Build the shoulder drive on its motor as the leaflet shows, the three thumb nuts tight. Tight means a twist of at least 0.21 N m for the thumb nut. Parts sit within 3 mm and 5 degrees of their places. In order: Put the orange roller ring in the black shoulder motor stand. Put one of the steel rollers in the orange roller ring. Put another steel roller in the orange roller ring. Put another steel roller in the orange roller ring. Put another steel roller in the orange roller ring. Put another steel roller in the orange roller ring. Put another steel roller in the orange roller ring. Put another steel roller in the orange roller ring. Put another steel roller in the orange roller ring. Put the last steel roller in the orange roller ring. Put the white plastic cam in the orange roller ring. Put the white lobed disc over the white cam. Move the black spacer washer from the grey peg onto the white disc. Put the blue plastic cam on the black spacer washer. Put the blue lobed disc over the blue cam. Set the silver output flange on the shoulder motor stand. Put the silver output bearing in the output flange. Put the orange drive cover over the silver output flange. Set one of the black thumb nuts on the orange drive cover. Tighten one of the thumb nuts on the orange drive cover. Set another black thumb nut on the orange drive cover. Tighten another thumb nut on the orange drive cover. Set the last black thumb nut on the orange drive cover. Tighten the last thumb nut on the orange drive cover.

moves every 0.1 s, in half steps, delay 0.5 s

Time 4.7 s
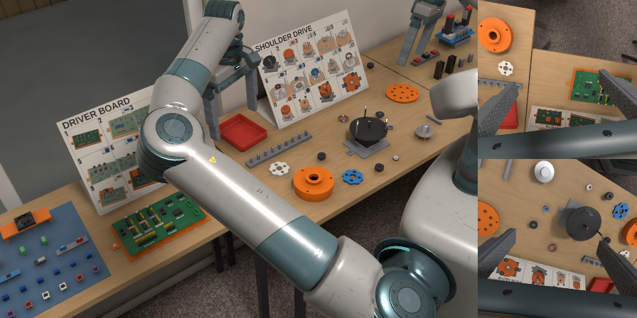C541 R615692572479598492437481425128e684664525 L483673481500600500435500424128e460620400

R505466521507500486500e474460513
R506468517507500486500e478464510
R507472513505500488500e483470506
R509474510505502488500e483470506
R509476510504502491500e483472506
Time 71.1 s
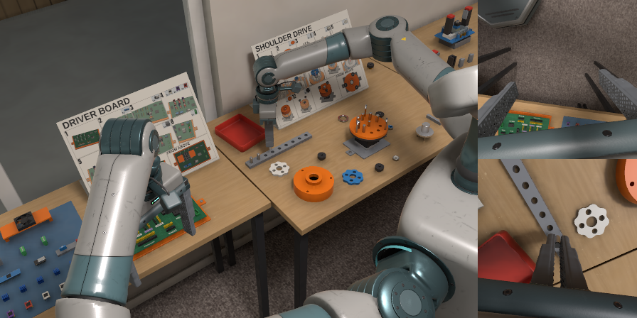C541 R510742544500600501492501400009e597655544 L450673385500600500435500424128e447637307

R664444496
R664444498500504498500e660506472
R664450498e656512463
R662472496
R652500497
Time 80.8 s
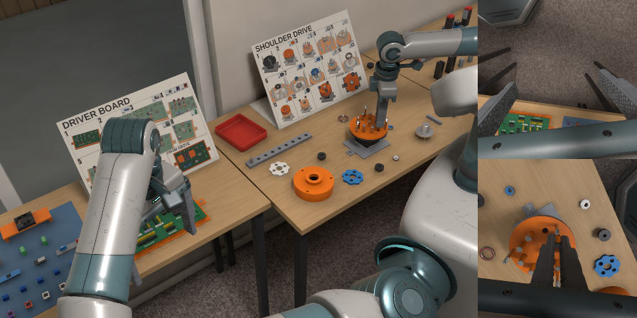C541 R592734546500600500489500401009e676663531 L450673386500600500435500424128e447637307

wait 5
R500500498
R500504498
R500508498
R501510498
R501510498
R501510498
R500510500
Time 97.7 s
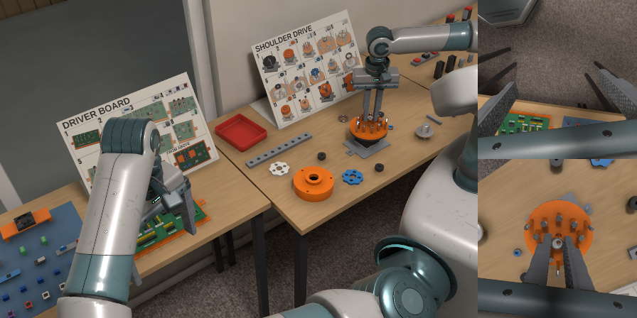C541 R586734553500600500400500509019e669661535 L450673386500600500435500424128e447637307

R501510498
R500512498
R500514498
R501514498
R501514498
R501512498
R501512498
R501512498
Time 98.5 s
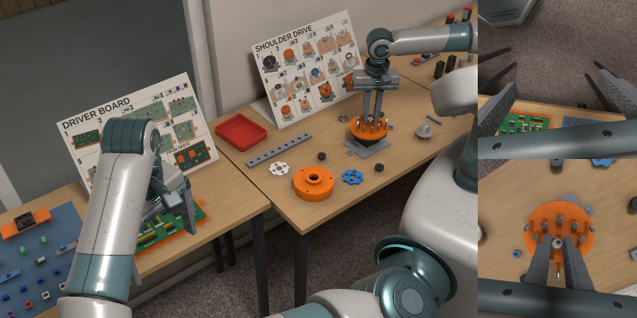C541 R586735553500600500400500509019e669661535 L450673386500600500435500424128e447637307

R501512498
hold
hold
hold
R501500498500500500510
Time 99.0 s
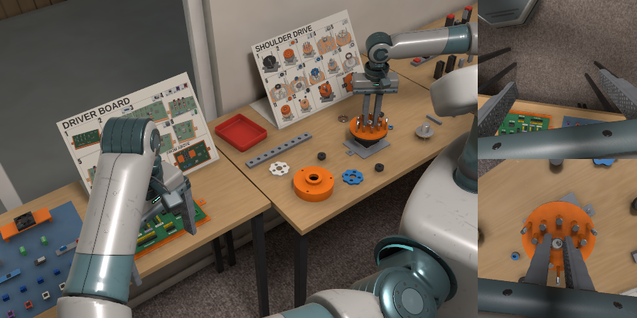C541 R586738553500600500400500509019e669662535 L450673386500600500435500424128e447637307

R501500498500500500506
R502496500
R502478500
R500458500
R495434497
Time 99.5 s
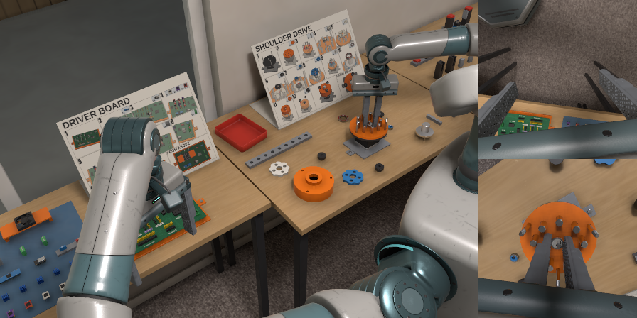C541 R586740553500600500400500509021e669662535 L450673386500600500435500424128e447637307

R483420492500498500500
R454426483500494500500
R421446472500488500540e425464531
R387468462500482500540e395460541
R367486455500476500530e369458543
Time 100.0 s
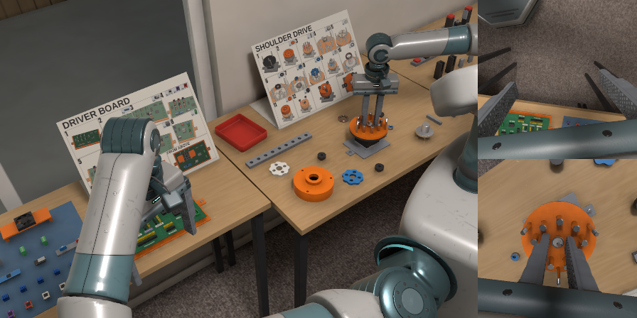C541 R586737553500600500400500509025e669661535 L450673386500600500435500424128e447637307

R357506449500472500500e355464540
R355524448500468500500
R357540449500466500500
R360552451500464502500
R362558452500464502500
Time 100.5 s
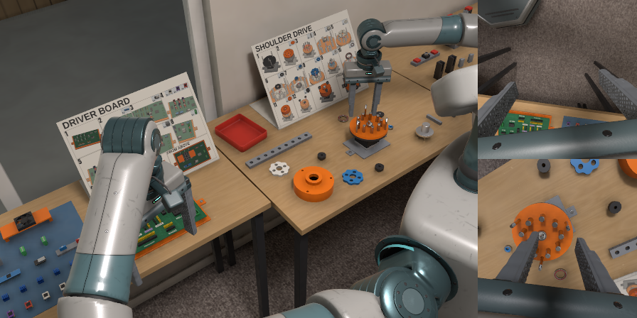C541 R574725549500600500400500503073e655655540 L450673386500600500435500424128e447637307

R362562452500464502500
R362562452500466502500e347518497
R364564452500468502500
R375568455500474502500
R391574461500478502500
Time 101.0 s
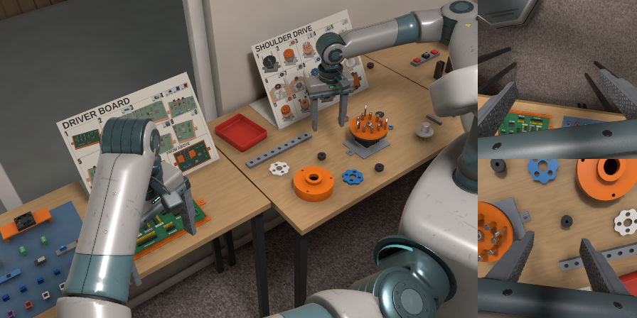C541 R546732540501600500402501481073e626653546 L450673386500600500435500424128e447637307

R423570474
R455560485500492502500
R480538495
hold
hold
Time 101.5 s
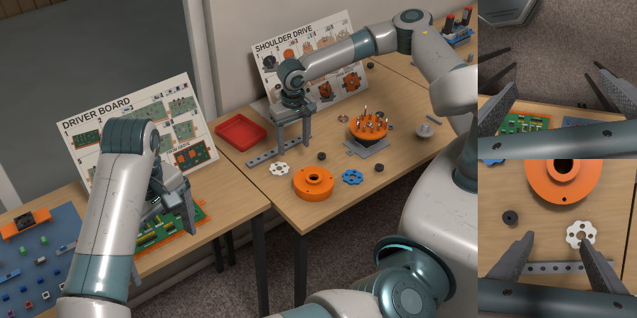C541 R519745531501600500408501460073e598658544 L450673385500600500435500424128e447637307

hold
hold
hold
hold
R504498501
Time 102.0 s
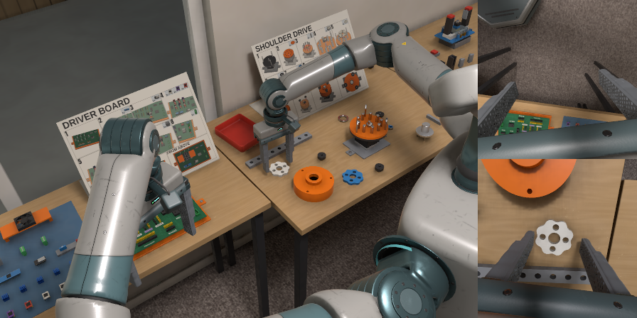C541 R511754528501600500410501456073e591663543 L450673385500600500435500424128e447637307

hold
hold
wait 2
R507508502
R510518506
R510524506
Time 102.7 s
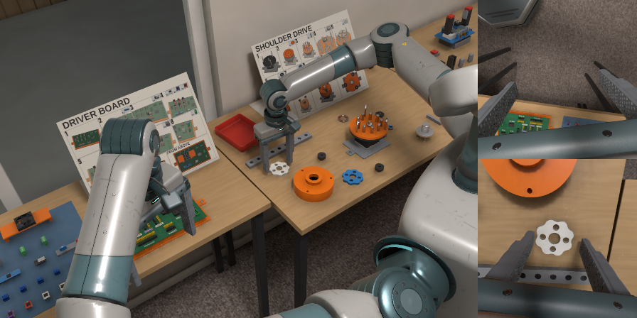C541 R511754528501600500410501456073e591663543 L450673385500600500435500424128e447637307

R507522504
R504516501
hold
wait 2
R502498500500500502460
R502498500500500502460
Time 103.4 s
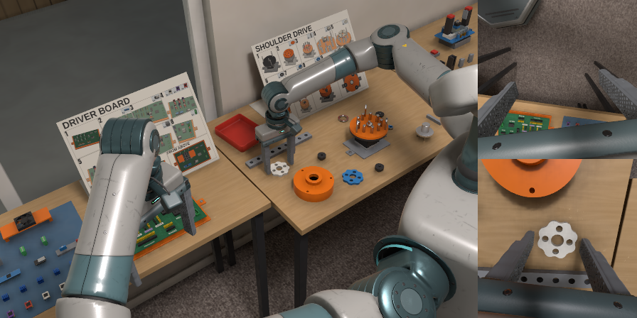C541 R512758529501600500410501456073e592665543 L450673385500600500435500424128e447637307

R502498500500500500460
R502498500500500500490
R502498500500500500490
R502498500500500500490
hold
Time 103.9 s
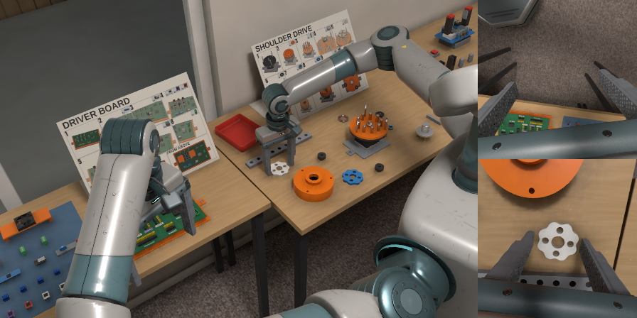C541 R512758529500600500410500456060e592665543 L450673385500600500435500424128e447637307

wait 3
R504476499e500484500 Le499498504
R511452501e509474502
R536426512e541456508
R569412522500498500500
R605412533498496500500
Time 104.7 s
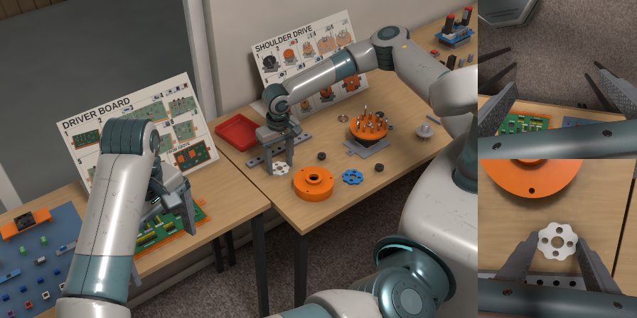C541 R512758529500600500410500456060e592665543 L450673385500600500435500424128e447637307

R630416542
R646420546498494499500
R652424548500492498500e653476501
R652424548500492498500e655478492
R652426546500492498500e655486484
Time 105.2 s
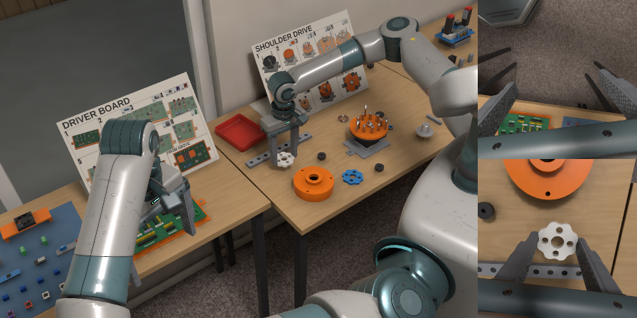C541 R520746532500600501411500455060e602658545 L450673385500600500435500424128e447637307

R650432547500492498500e646492476
R650442547
R652458548500494498500
R654476548500494498500
R636502542
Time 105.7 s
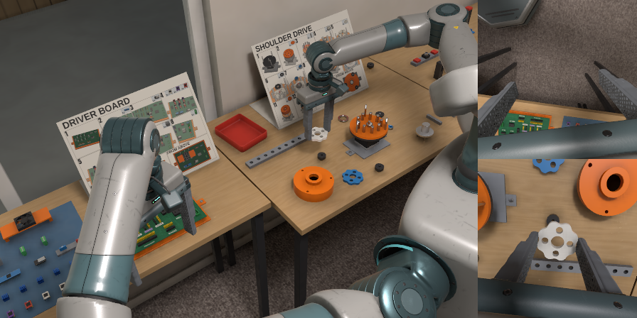C541 R549731541499600500413499451060e634653545 L450673386500600500435500424128e447637307

R610526534
R571542521500498498500
R538548511
R515534502
hold
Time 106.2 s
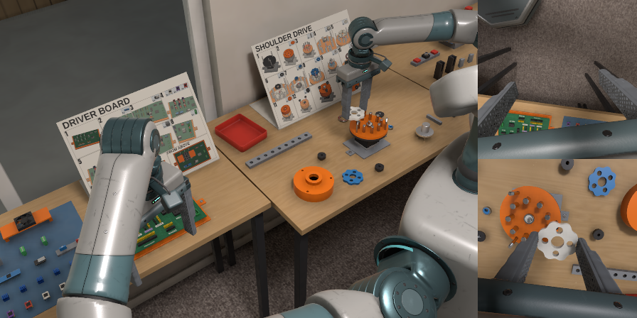C541 R578723551499600500415499447060e662657537 L450673386500600500435500424128e447637307

hold
hold
hold
hold
hold
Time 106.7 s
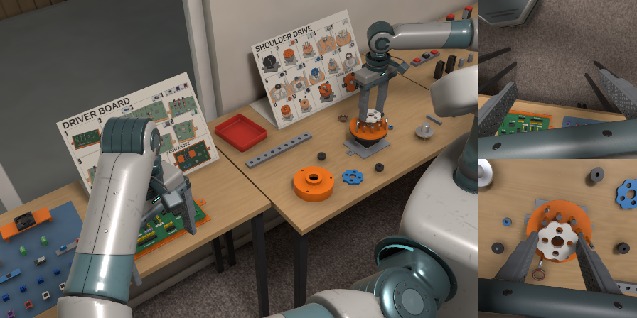C541 R587731553500600499415500447060e669661534 L450673386500600500435500424128e447637307

hold
R500498498
R497498497
hold
hold
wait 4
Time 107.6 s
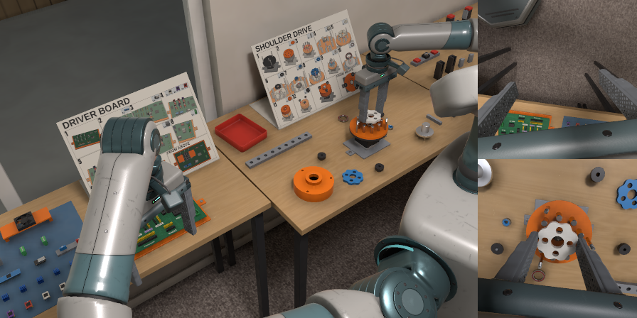C541 R586731553500600500415500447060e669661534 L450673386500600500435500424128e447637307

R501500498
R501504498
R501508498
R502510500
R502510500
hold
R501502498
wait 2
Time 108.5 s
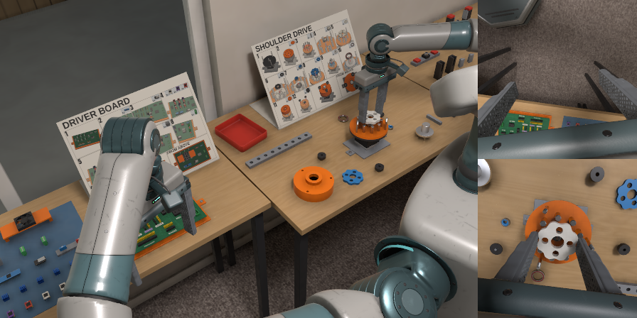C541 R586732553500600500415500447060e669661535 L450673386500600500435500424128e447637307

R500498498502500500510
R500498498502500500506
hold
R501498498500500500500
hold
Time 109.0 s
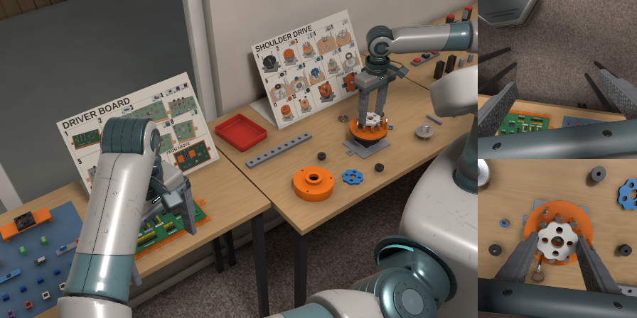C541 R586733553500600500415500447060e669661535 L450673386500600500435500424128e447637307

hold
hold
hold
R503478503
R507458511
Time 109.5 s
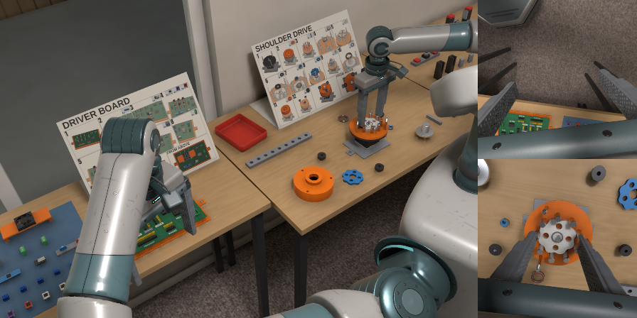C541 R586733553500600500415500447066e669661535 L450673386500600500435500424128e447637307

R522448540500498500500
R540452570500496500474
R556474601500492500500e513496493
R565500618500490500500e507500496
R564544616500488500500e502506500
R559584605502488500500e497514503
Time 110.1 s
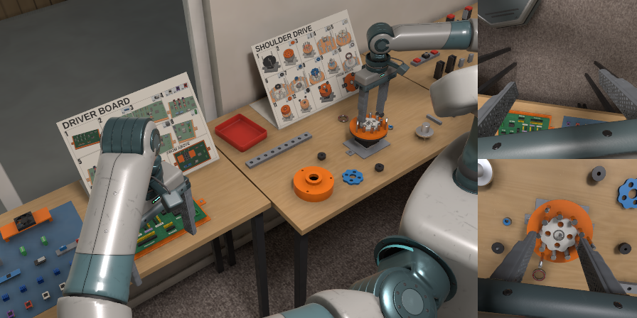C541 R587729555500600500416500446066e670661534 L450673386500600500435500424128e447637307

R552616590502488500500e487516507
R544626578504488499500
R534612560
R525588543502494500500
R514552523
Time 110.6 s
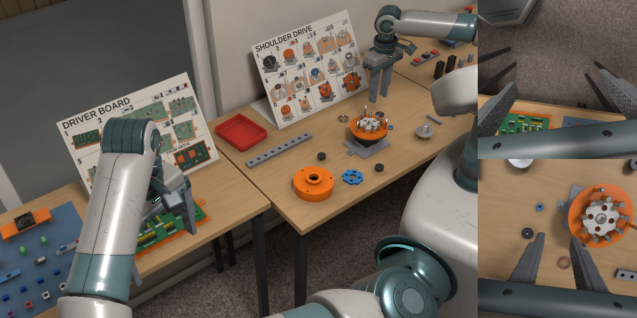C541 R598731576500600499419499441040e672661533 L450673386500600500435500424128e447637307

R507526511
hold
hold
R501498498
hold
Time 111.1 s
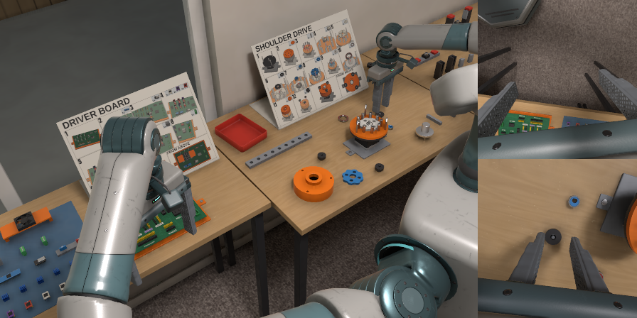C541 R605751588500600499423499437040e668664535 L450673386500600500435500424128e447637307

R501500498502498500500
R502508500502494500500
R502516500500488500500
R500522500500488500500
R500520498500490500500
R500514498
hold
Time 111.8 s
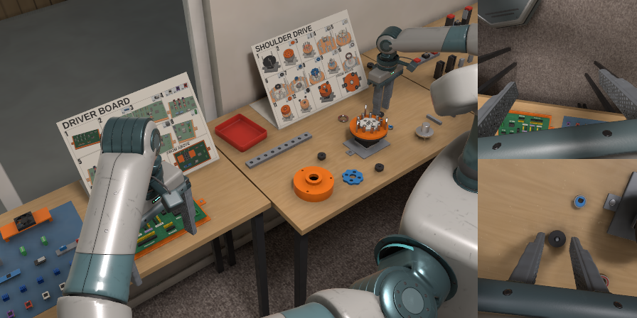C541 R605753588500600500423500436040e668665535 L450673386500600500435500424128e447637307

hold
hold
R501498498500500502460
hold
hold
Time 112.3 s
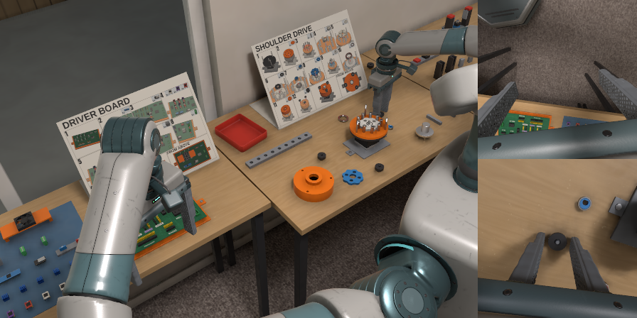C541 R605757588501600500427500431040e667665536 L450673386500600500435500424128e447637307

hold
hold
hold
R500476498
R498450492
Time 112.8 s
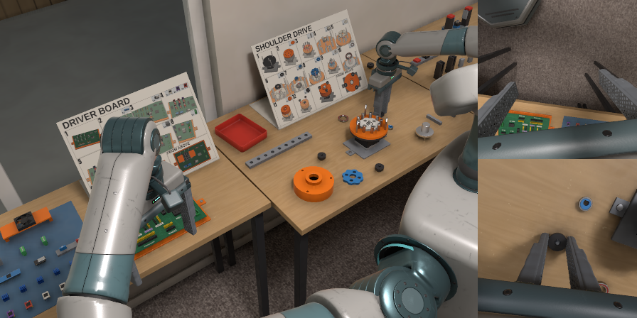C541 R605757588500600500427500431028e668665535 L450673386500600500435500424128e447637307

R487412474
R477386450
R463372427500502498500
R455372410500504498500
R450388401
R448410398e492478502
R446442390498502500500e487480505
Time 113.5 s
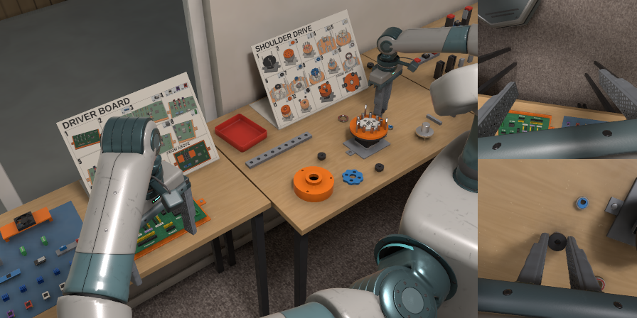C541 R604749587499600500427500431028e670664534 L450673386500600500435500424128e447637307

R442472385498502500500
R449506395
R459532418498502500500
R475548451
R487550474
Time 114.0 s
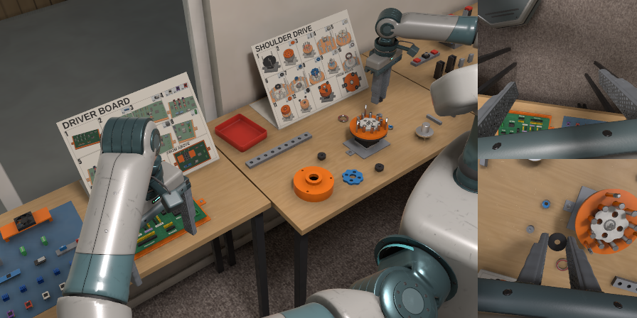C541 R595727570500600501426501433028e672661533 L450673386500600500435500424128e447637307

R497536488
hold
R501506496500500500500
hold
hold
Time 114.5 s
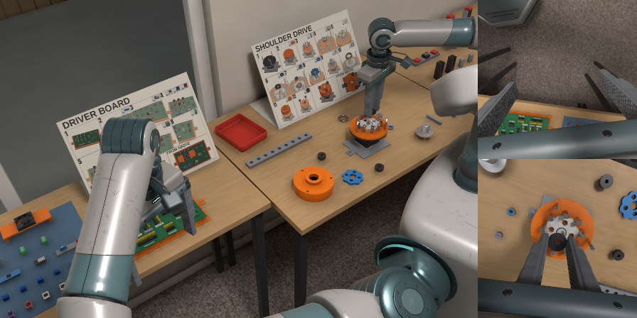C541 R586730553500600500425500434028e669660535 L450673386500600500435500424128e447637307

hold
hold
R500500500
hold
R500504500
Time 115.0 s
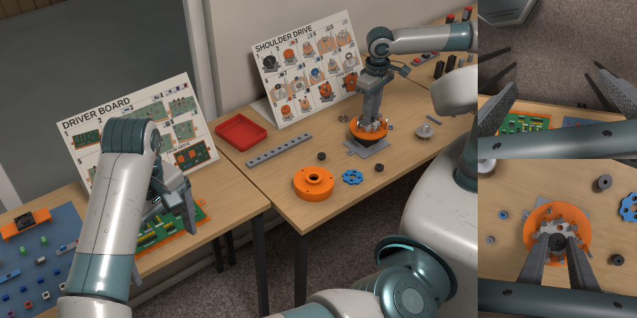C541 R586734553500600500425500434028e669661535 L450673386500600500435500424128e447637307

R500508500
R502510500
R501510498
R501510498
R501510498
R501512498
R501510498
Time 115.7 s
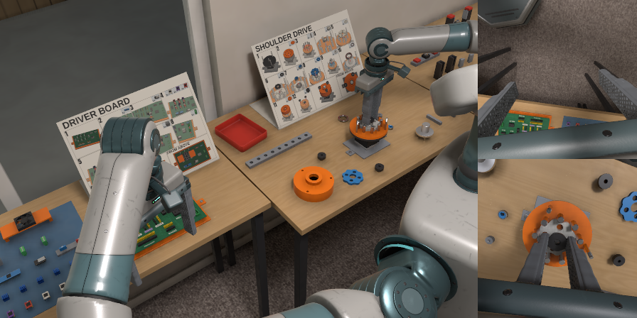C541 R586735553500600500425500434028e669661535 L450673386500600500435500424128e447637307

R500508498
hold
hold
hold
R502500500500500500510
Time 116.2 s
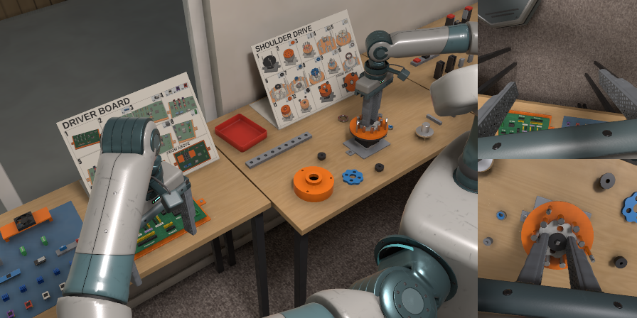C541 R586737553500600500425500434028e669662535 L450673386500600500435500424128e447637307

R502500500500500500505
R502496500
R502480500
R502460500
R507436504
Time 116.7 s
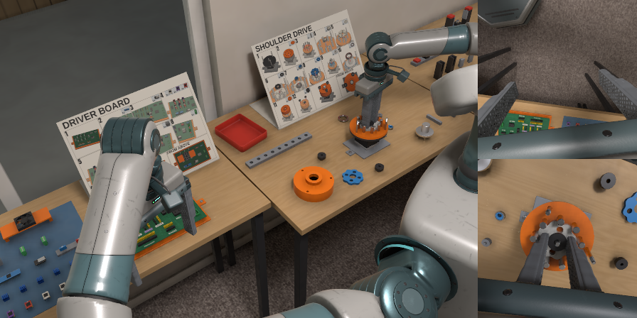C541 R586738553500600500425500434039e669662535 L450673386500600500435500424128e447637307

R519424512
R543438531502502500500
R568466549500506500500
R591508568500508500500
R604542577500510500500
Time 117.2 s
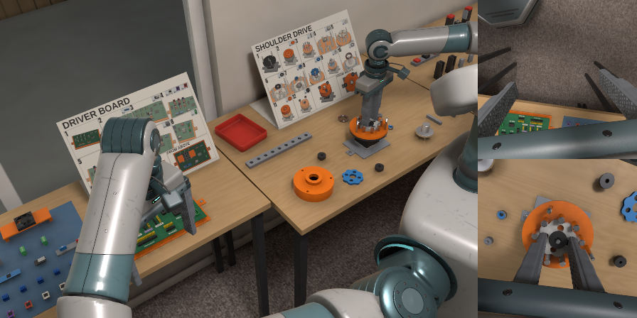C541 R586734553500600500425500434033e669661535 L450673386500600500435500424128e447637307

R599568574500508500500
R586586563501508498500
R558600543
R533610523
R515600509
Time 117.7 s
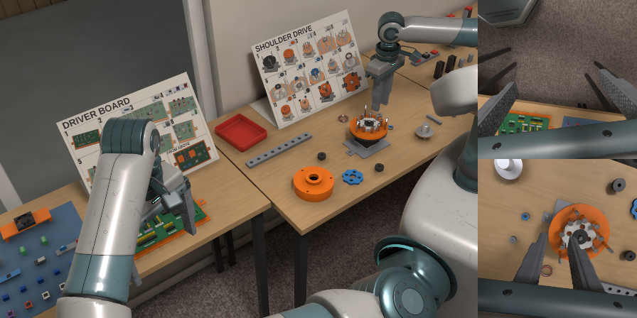C541 R598729563499600500423499436033e677663530 L450673386500600500435500424128e447637307

R507578502
R502546500
R501522498500500502500
hold
hold
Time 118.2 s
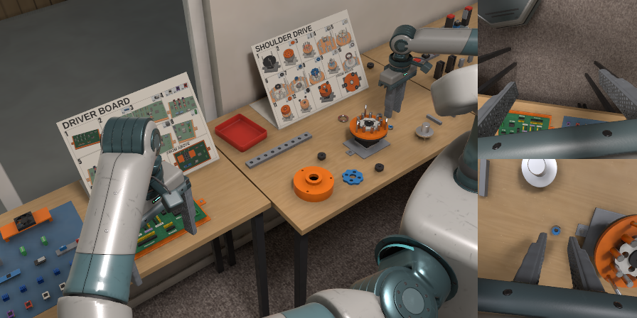C541 R610748572501600500421500439033e681666528 L450673386500600500435500424128e447637307

R500498498
hold
R500500498
R500510498500508500500
R500520498502514500500
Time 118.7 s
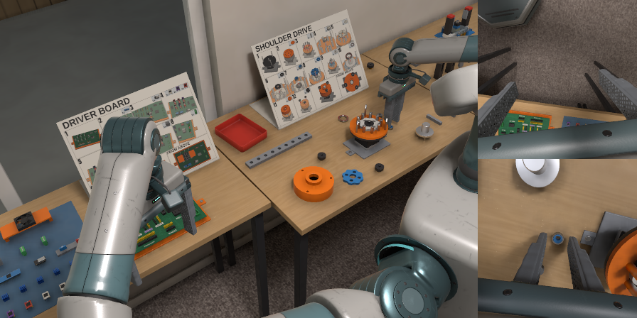C541 R610754572500600500421500439033e680667528 L450673386500600500435500424128e447637307

R500526498502514500500
R501524498
R501516498500504500500
hold
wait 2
R500498498500500500467
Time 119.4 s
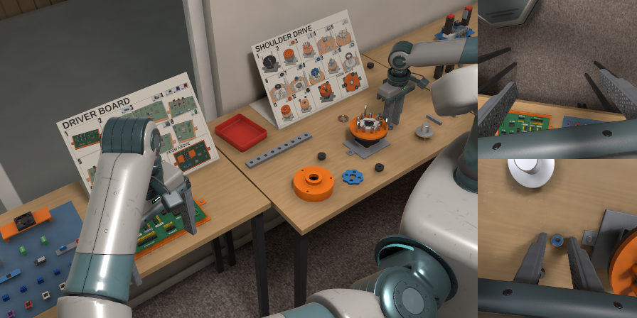C541 R610758572500600500417500444033e680667528 L450673386500600500435500424128e447637307

hold
hold
hold
hold
hold
R500476498500494502500
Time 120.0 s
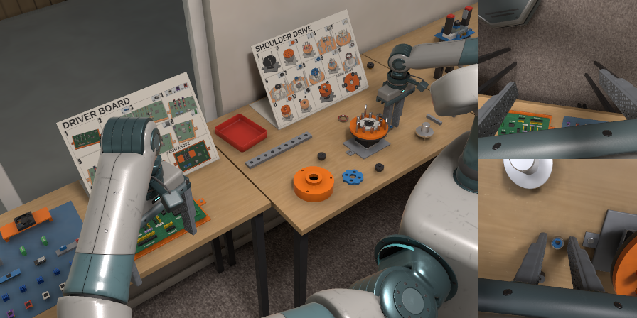C541 R610759572500600500417500445019e679667529 L450673386500600500435500424128e447637307

R495448495500482502500
R484410485500448500500
R473384474500410498500
R461372467500378498500
R453376462500360498500
R443402453500358498500
R432430443500362498500
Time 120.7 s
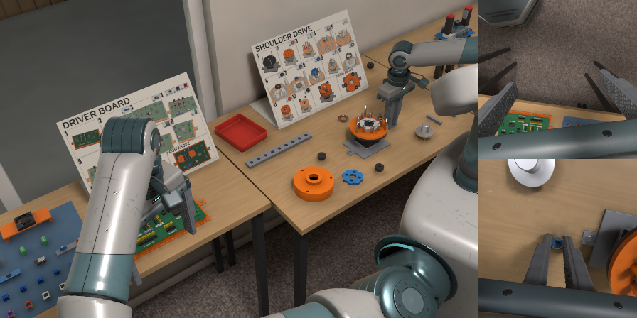C541 R609753571499600500422500438019e680667528 L450673386500600500435500424128e447637307

R417462432500368498500e448484530
R409486426500378500500e442482531
R422510437498406500500
R448524455498438500500
R473522474498468500500
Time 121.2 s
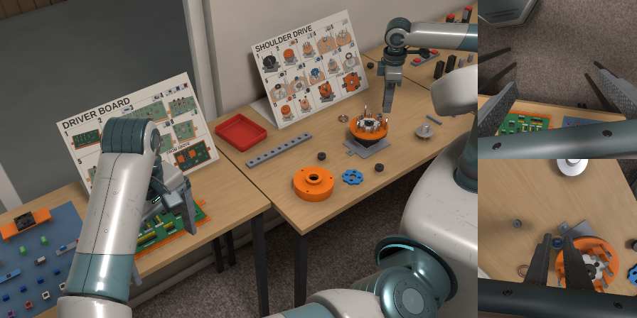C541 R600732564500600500498500400019e678664530 L450673386500600500435500424128e447637307

hold
R497504495
hold
hold
hold
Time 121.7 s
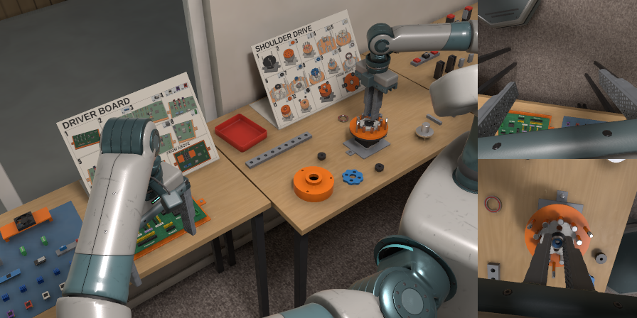C541 R586733553501600500556499417019e669662535 L450673386500600500435500424128e447637307

R502498500
R502500501
R502504501
R502508501
R502510500
R500510498
R500510498
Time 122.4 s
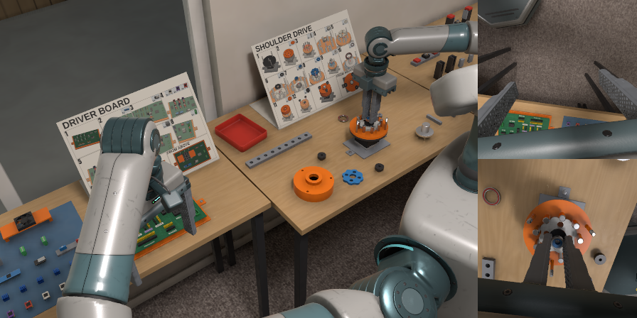C541 R585734553500600500557500418019e668662535 L450673386500600500435500424128e447637307

R500514498
R501498498
hold
hold
hold
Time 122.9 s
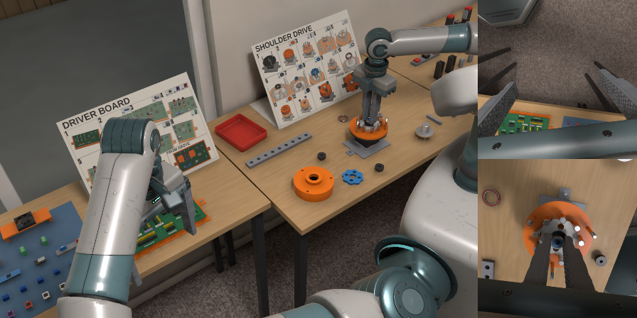C541 R586735553500600500557500418019e668663535 L450673385500600500435500424128e447637307

hold
hold
hold
R500496498
R500494498
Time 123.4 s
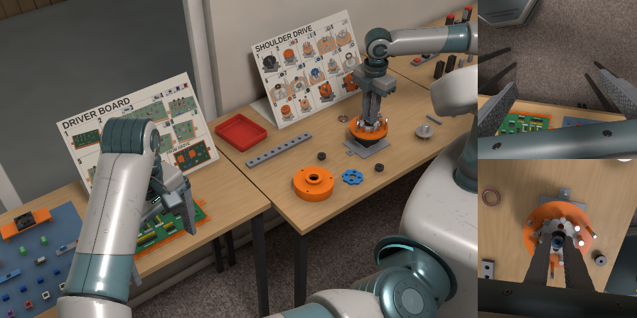C541 R586735553500600500557499418019e668663535 L450673386500600500435500424128e447637307

R501494498
hold
R503500497
R501506498
R501508498
R500510498
R500512498
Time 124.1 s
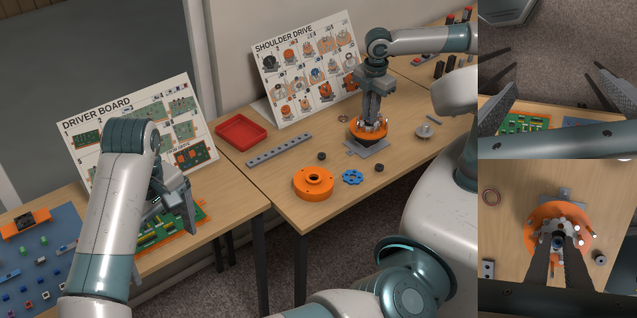C541 R586734553500600500557500418019e668663535 L450673386500600500435500424128e447637307

R500498500
hold
hold
R501498498
hold
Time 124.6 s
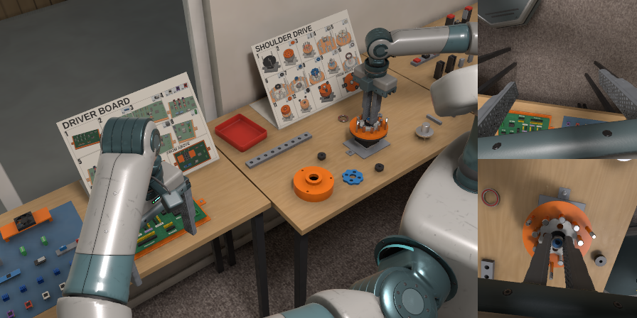C541 R586735553500600500557500418019e668663535 L450673385500600500435500424128e447637307

hold
hold
hold
R501494498
hold
